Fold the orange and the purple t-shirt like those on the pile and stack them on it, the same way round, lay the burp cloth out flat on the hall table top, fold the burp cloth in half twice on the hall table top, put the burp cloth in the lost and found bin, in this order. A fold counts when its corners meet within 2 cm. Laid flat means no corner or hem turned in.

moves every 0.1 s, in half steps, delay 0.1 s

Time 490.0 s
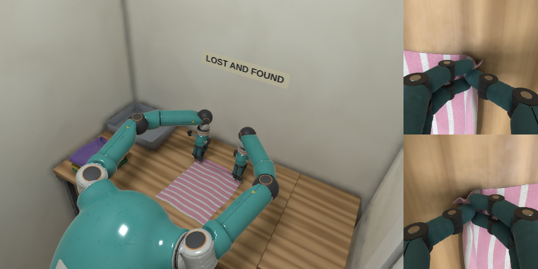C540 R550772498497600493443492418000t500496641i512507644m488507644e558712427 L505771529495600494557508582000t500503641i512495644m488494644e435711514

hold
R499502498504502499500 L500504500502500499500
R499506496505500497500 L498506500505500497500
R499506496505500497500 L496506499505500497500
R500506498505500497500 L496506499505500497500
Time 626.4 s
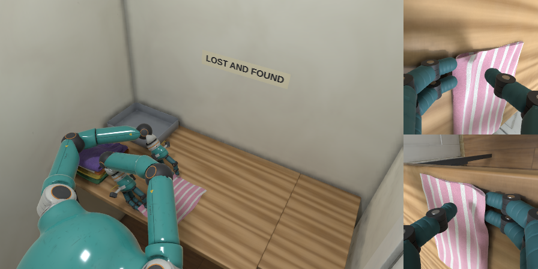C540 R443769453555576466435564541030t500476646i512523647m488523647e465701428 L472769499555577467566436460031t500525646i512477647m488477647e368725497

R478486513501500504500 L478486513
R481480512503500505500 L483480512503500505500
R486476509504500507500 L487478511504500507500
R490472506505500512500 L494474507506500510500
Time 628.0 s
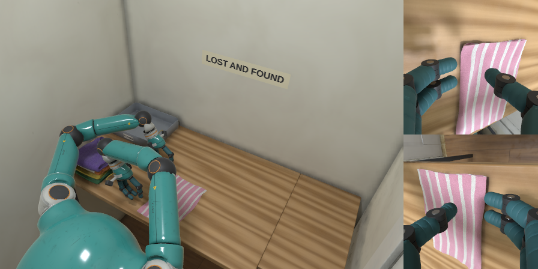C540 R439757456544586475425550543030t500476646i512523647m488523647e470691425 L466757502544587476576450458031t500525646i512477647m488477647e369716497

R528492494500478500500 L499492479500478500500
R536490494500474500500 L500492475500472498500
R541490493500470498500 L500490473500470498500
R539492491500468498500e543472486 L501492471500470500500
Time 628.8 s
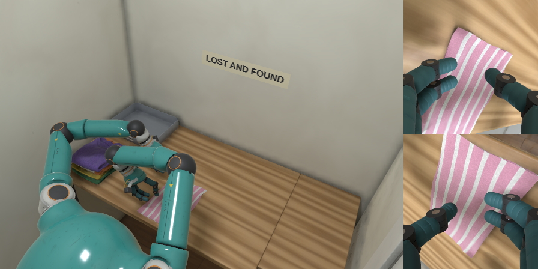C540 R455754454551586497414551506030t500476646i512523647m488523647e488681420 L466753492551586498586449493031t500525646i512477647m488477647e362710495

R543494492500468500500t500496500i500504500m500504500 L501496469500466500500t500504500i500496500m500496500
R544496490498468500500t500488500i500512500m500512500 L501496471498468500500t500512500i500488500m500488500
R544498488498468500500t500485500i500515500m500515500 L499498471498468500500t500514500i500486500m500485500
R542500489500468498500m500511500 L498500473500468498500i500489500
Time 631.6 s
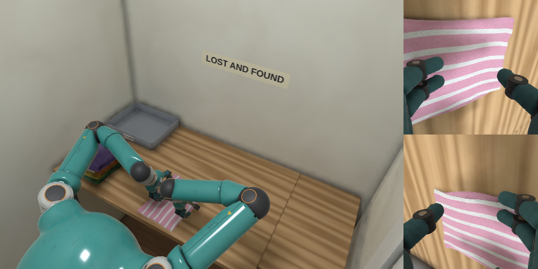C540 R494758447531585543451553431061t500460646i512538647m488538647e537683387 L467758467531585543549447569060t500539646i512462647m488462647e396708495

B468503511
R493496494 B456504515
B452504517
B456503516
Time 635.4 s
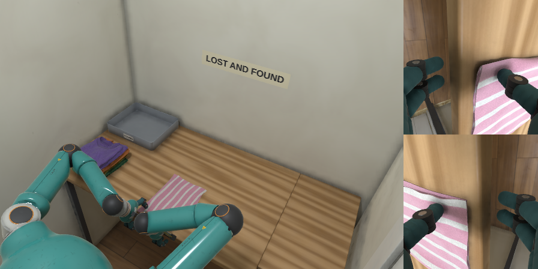C540 R472779429528585545455553428061t500460646i512538647m488538647e520697383 L442779447528585545544447572061t500539646i512462647m488462647e374722475

Rt500501500
hold
Lt500500499
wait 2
Rt500502500 Lt500499500
R500502500t500503500i500498500m500498500 L500500500t500497500i500502500m500502500
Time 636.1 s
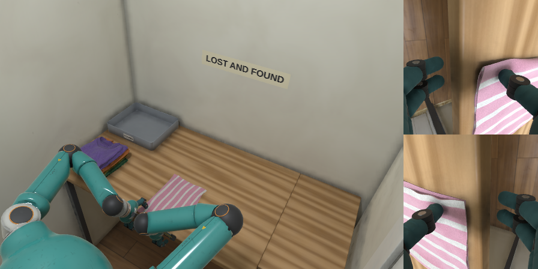C540 R472779429528585545455553428061t500460646i512538647m488538647e520697383 L442779447528585545544447572062t500540645i512462647m488462647e374722475

R499500498t500513498i500490499m500490499 L499498498t500487499i500510499m500510499
R497498495t500505500i500495500m500495500 L497498495t500495501i500505500m500505500
R496498493t500501500i500499500m500499500 L498498493t500495500i500504500m500504500
R496500493t500509499i500494499m500494499 L496498493t500502500i500504500m500504500
R497498495t500504500i500497500m500497500 L495498495t500491498i500506499m500506499
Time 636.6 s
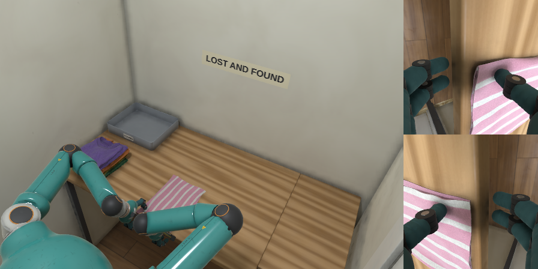C540 R471779428528585545455553428052t500463645i512533646m488533647e520697383 L442778446528585546544447572051t500536645i512468647m488468646e374722475

R497496495t500510500i500495500m500495500 L497496495t500497500i500503500m500503500
R498498493t500499501i500496501m500496501 L497496495t500496500i500504500m500504500
R498498493t500498500i500496500m500496500 L497496495t500490501i500504501m500504501
R495498495i500495500m500495500 L497496495i500504500
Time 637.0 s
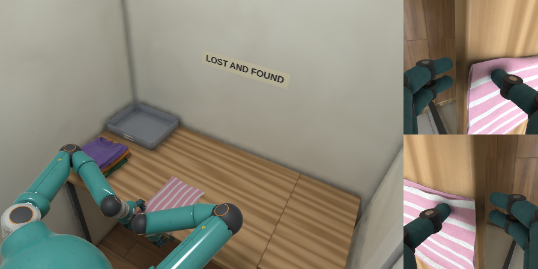C540 R470778427528585545455553428043t500468646i512528646m488528646e519696383 L441778445528585545544447572042t500532645i512472646m488472646e375721475

R497496495i500495500m500495500 L498496493t500489500i500505500m500504500
R497494495i500495500m500495500 L498498493t500494500i500505500m500505500
Ri500495500m500495500 L497500495t500495500i500505500m500505500
R499498498i500495500m500495500 Li500504500m500505500
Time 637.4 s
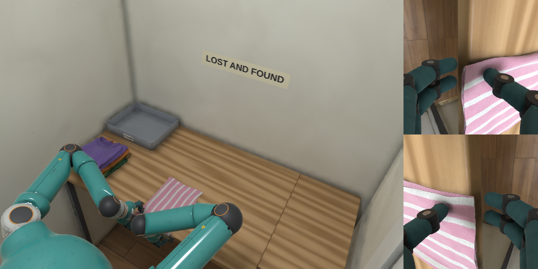C540 R470777426528585545455553428040t500466645i512522647m488522647e519696383 L440776444528585545544447572028t500522646i512478647m488477647e375721475

Rt500508499i500495499m500495499 Lt500493498i500504499m500504499
R500500500t500503500i500498500m500498500 Lt500486495i500508497m500508497
Rt500510500 Lt500495499i500502500m500502500
Rt500511500 Lt500493497i500504499m500504499
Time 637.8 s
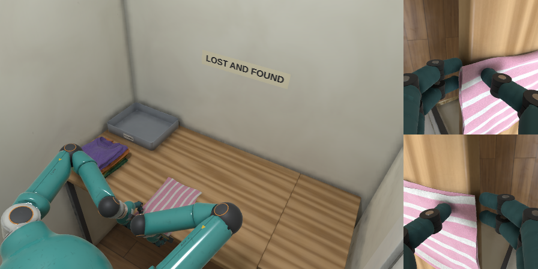C540 R470777425528585545455553428030t500470645i512517646m488517646e519695383 L440776444528584546544446572018t500518645i512484645m488483646e375721475

Rt500504499i500497499m500496499 Lt500502501i500497502m500497502
Rt500514495i500486496m500485496 Lt500503501
Rt500499500i500501500m500501500 Li500497501
Rt500502501i500504501 Lm500499500
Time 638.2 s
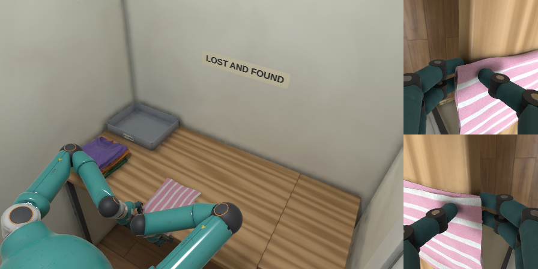C540 R470777425528585545455553428013t500481643i512511645m488510645e519695383 L440776443528584546544446572018t500518645i512484647m488483647e375721475

Rt500501501i500501501m500500501 Lt500502501
Rt500504499i500496499m500495499 Lt500501501
Rt500504499i500494499m500493499
Rt500506499i500495499m500495499 Lt500500501
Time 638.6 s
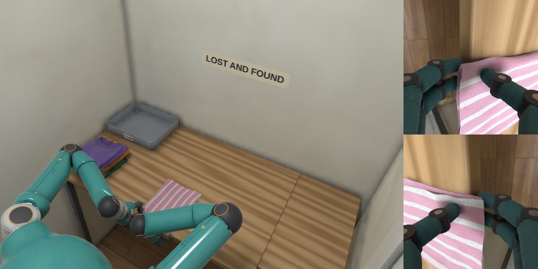C540 R470777425528585545455553428016t500480645i512513646m488512646e519695383 L440776443528585545544447572020t500520646i512483647m488483647e375721475

Rt500506498i500496499m500496499
Rt500503499i500499500m500498499
Rm500498500 Lt500499500
Rt500501500
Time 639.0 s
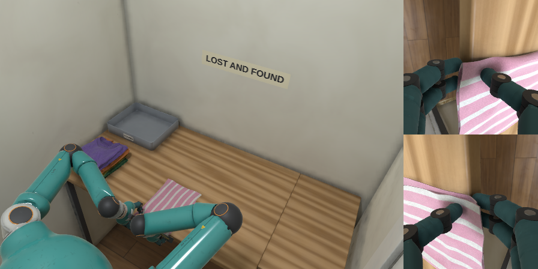C540 R469777425528585545455553428011t500482644i512510645m488509646e519695383 L440776443528584546544446572020t500520646i512483647m488483646e376721475

Ri500501500m500499500
Rt500500501i500501501m500500501 Lt500499500
Rt500499501i500502501m500501500
Lt500498500
hold
hold
Lt500498499
Rt500499501
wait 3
Rm500500501
hold
R499504498 L497504497
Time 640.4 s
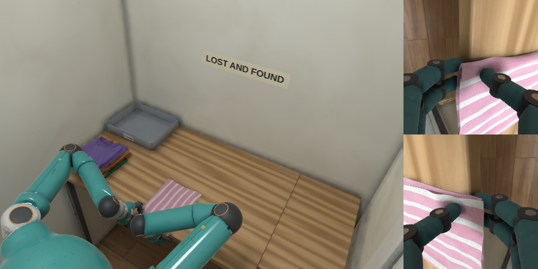C540 R469777425528585545455553428013t500480645i512511646m488510647e519695383 L440776444528584546544446572020t500519645i512483647m488483646e376721475

R496502493t500501499i500499500m500498499 L494504492t500499500i500503500m500503500
R494500490t500508497i500494498m500493497 L494502492t500496499i500502499m500502499
R496498493t500516494i500489496m500488495 L495498495t500488495i500508497m500508497
R499494498t500515494i500490496 L499496498t500499500i500504500m500504500
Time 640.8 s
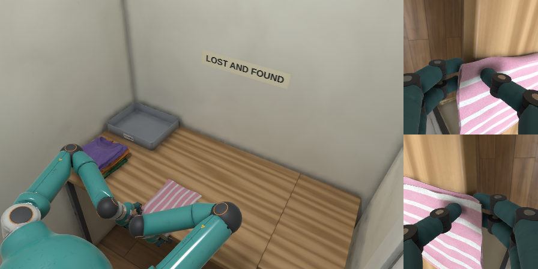C540 R468776424528585545455553428003t500486643i512506644m488504644e519695384 L439776442528585545544447572013t500516645i512486645m488486645e376721474

R498494500t500512496i500492497m500492497 L500494498t500503501
R498494500t500511496i500493498m500492497 L500492500i500501502m500501502
R500494502t500511496 L500492500i500503501m500503501
R501494502t500512495i500491497m500491496 L500494500i500505500m500505500
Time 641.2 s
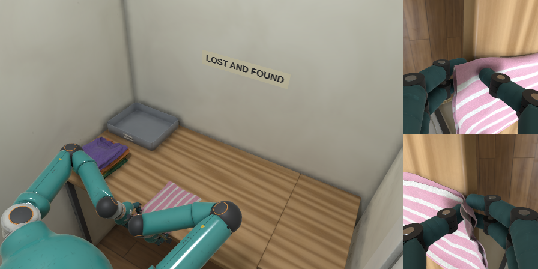C540 R468775424528585545455553428000t500490643i512503644m488502644e519694383 L439774442528585545544447572013t500519645i512489647m488489647e376720474

Rt500513494i500490496m500489495 L500496500i500506500m500506500
Rt500514493i500489495m500488495 Li500506500m500506500
Rt500515492i500489494m500488494 Li500505500m500505500
Rt500516492i500488494m500487494 Li500506500m500506500
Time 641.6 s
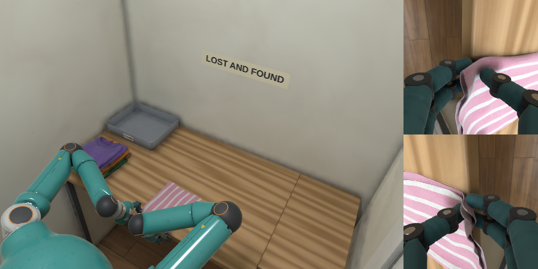C540 R468774424528585545455553428000t500490643i512502644m488502644e519694383 L439774442528585545545447572007t500519645i512495647m488495647e376720474

Rt500517491m500487493 Lt500490496i500508496m500508496
Rt500518491i500487494m500486493 Lt500497500i500503500m500503500
Rt500518490i500486493m500485492 Lt500497500
Rt500519490 Lt500498501
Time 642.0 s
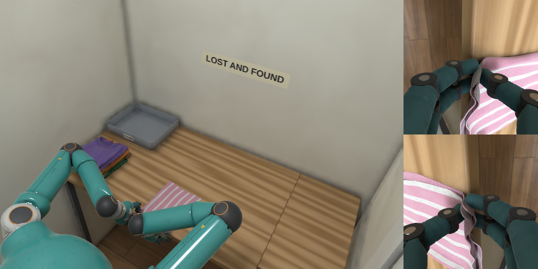C540 R468774424528585545455553428000t500490643i512502644m488502644e519694383 L439774442528585545545447572000t500515645i512500647m488500647e376720474

Rt500520489i500485492m500484491 L500500502t500497501
Rm500483491 Lt500496501
Rt500521488i500484491 Lt500495500
Rt500522487m500482490 Lt500494499
Rt500523487i500483491 Lt500493499
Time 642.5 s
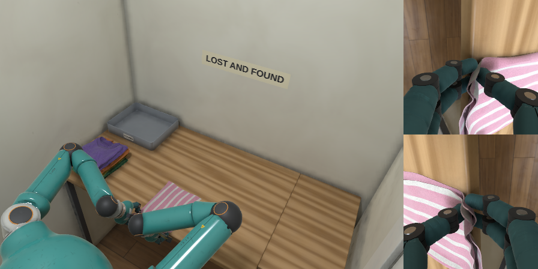C540 R468774424528585545455553428000t500491643i512502644m488501644e519694383 L439774442528585545544447572000t500511647i512499647m488499647e376719474

Rt500523486i500482490m500481489 Lt500487494i500509495m500509495
R500498500t500524486 Lt500476487i500518490m500518490
R500496500 L500498500t500468479i500525484m500525484
R500496500 L500496500t500469480
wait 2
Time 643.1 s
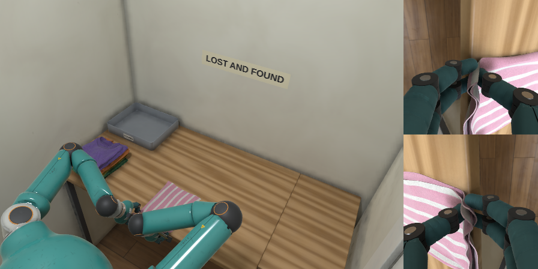C540 R468774424528585545455553428000t500491643i512502644m488501644e519693383 L439773442528585545545447572000t500510645i512499647m488499647e376719474

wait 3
R502494500 L500494500
R502488500 L502488500498500501500
R501482502498500501500 L503484505
R502478507496500501500 L502480509495500503500
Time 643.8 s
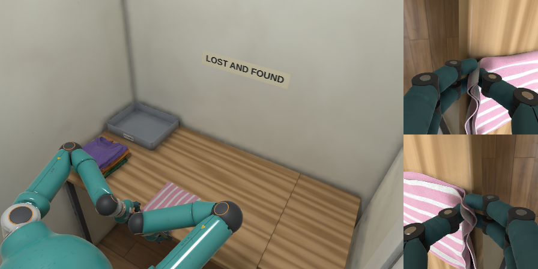C540 R469772424528585545455553428000t500491643i512502644m488501644e519692381 L439771442527585544545448573000t500510645i512499647m488499647e375718475

R505472512493500502500 L504472509491500504500
R507468512490500506500 L508468510488500505500
R509468513487500509500 L508468510487500509500
R509468513486500509500 L509468513486500509500e490472498
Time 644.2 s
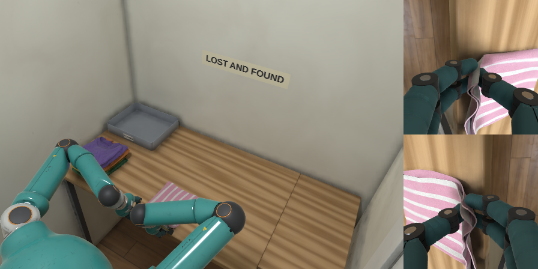C540 R470766426525588540453547425000t500491643i512502644m488501644e521688376 L440766444524589539547455576000t500510645i512499647m488499647e372713475

R509470514484500508500 L509470514486500509500
R508472516483500510500 L509474514483500510500
R510476517483500510500 L512476517483500510500
R513480515483500510500 L514480520483500510500
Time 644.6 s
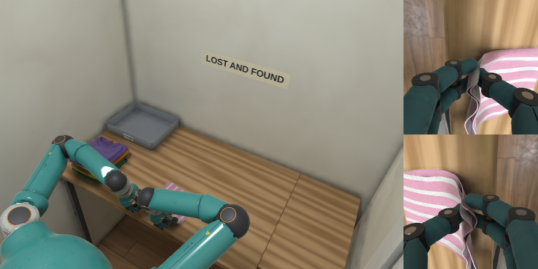C540 R472760429518594528450534420000t500491643i512502644m488501644e522686373 L442759447517595528550468581000t500509645i512499647m488499647e371709474

R513484515483500510500 L510484517483500510500
R511488515486500509500e498498501 L509488513486500509500
R507492512488500505500 L508490510490500506500
R504494507493500504500 L506494508493500504500
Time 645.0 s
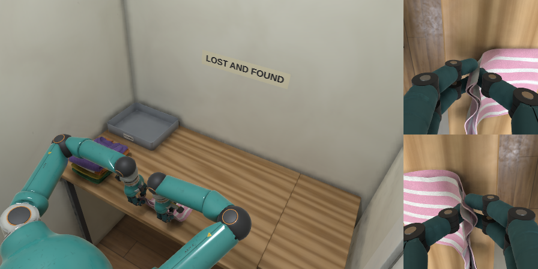C540 R474757432511598518449521417000t500491643i512502644m488501644e523686373 L444756450510598517551480583000t500509645i512499647m488499647e372709474

hold
R502500500
L500500500
R500500500
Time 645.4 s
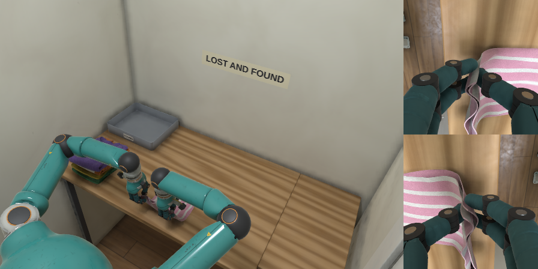C540 R474756433509598515448518416000t500491643i512502644m488501644e522686373 L445756451509599514552484584000t500509645i512499647m488500647e372709474

hold
B502500500
B510499500
B525498500
B538496500
B544496500
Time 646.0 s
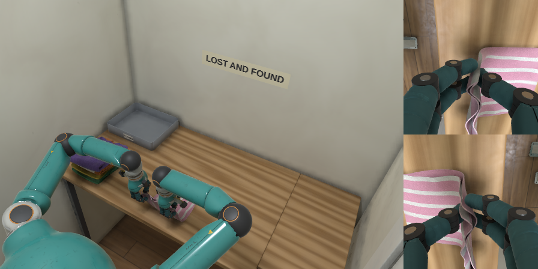C540 R478755438510598516448518416000t500491643i512502644m488501644e528686381 L449755456509599515552483584000t500509645i512499647m488500647e378709482

B541496499
B529497499
hold
R495496495500500500500
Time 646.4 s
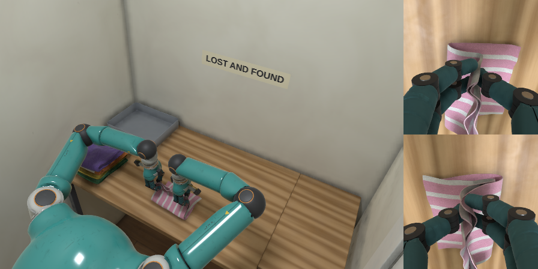C540 R489756451509598515448517416000t500491643i512502644m488501644e536686391 L459756470508599514552484584000t500509645i512500647m488500647e386709492

hold
hold
hold
hold
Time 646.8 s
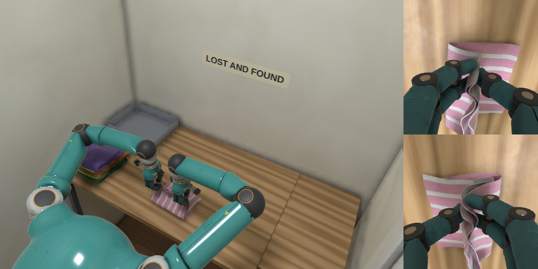C540 R487756450509598515448517416000t500491643i512502644m488501644e536686390 L458756468509599514552483584000t500509645i512499647m488500647e386709492

hold
hold
hold
R503502503498500501500 L503500503498500501500
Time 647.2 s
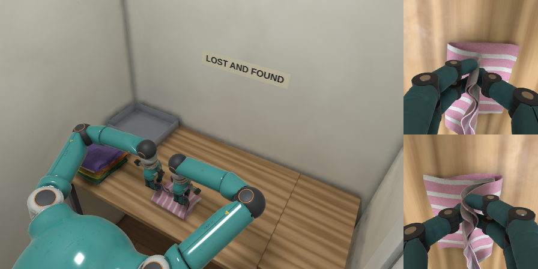C540 R488756450509598515448517416000t500491643i512502644m488501644e536686390 L458756468509599514552483584000t500509645i512499647m488500647e386709492

R505502503495500503500 L505500505495500503500
R507502506490500506500 L506502508490500506500
R506502510487500509500 L508502510488500507500
R509504513483500510500 L509504513486500509500
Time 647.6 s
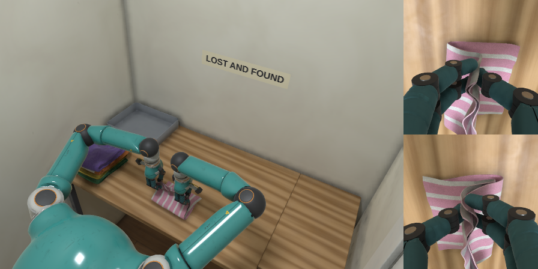C540 R488756451507599511448513416000t500491643i512502644m488501644e536687391 L459756469506599510552488584000t500509645i512500647m488500647e387709492

R511506513481500510500 L511506515483500510500
R511508515483500510500 L511508515481500512500
R509510514483500510500 L509508514483500510500
R509512513481500510500 L507510514483500510500
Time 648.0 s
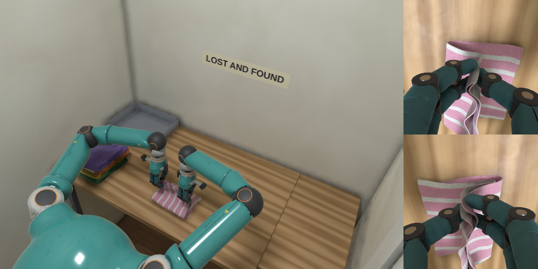C540 R491758453498600496447496415000t500491643i512502644m488501644e535692396 L462757472497600496552505585000t500509645i512500647m488500647e391712491

R509510513483500510500 L509512514483500510500
R511512513483500510500 L511512515483500510500e522502495
R511512513481500512500 L511512515483500510500e524490493
R511514513481500512500 L510512517481500512500e527496492
